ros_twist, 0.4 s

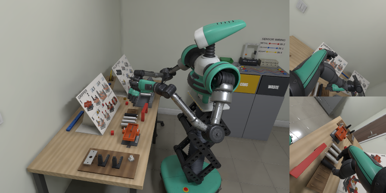R 477 -107 955, 18 -7 -98, 25 97 -3, 17, tips 15 24 124, 16 69 125, 7 43 74, -10 40 66, -22 39 60. L 461 78 1226, 9 -99 -10, -100 -9 -2, 96, tips 15 12 123, 21 -106 124, 4 -106 125, -13 -107 122, -28 -104 102. Base. Camera 629 1160 1686, -16 -87 -47, -99 16 3

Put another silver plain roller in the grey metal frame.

right_twist: {linear: {x: 0.092, y: 0.192, z: -0.059}, angular: {x: -0.13, y: 0.43, z: -0.02}}
right_gripper: {position: 0.017}
right_thumb: {thumb_x: 0.000, thumb_y: 0.000, thumb_z: 0.000}
right_index: {index_x: 0.000, index_y: 0.000, index_z: 0.000}
right_middle: {middle_x: 0.000, middle_y: 0.000, middle_z: 0.000}
right_ring: {ring_x: 0.000, ring_y: 0.000, ring_z: 0.000}
right_little: {little_x: 0.000, little_y: 0.000, little_z: 0.000}
left_twist: {linear: {x: 0.000, y: 0.000, z: 0.000}, angular: {x: 0.00, y: 0.00, z: 0.00}}
left_gripper: {position: 0.096}
left_thumb: {thumb_x: 0.000, thumb_y: 0.000, thumb_z: 0.000}
left_index: {index_x: 0.000, index_y: 0.000, index_z: 0.000}
left_middle: {middle_x: 0.000, middle_y: 0.000, middle_z: 0.000}
left_ring: {ring_x: 0.000, ring_y: 0.000, ring_z: 0.000}
left_little: {little_x: 0.000, little_y: 0.000, little_z: 0.000}
cmd_vel: {linear: {x: 0.000, y: 0.000}, angular: {z: 0.000}}
